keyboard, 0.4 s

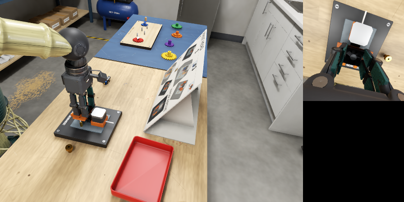R -194 485 508, 0 100 0, -21 0 -98, 39. Camera 573, 5 65 76, 100 -8 0

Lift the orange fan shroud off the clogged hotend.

> a20 r9 w3 x6
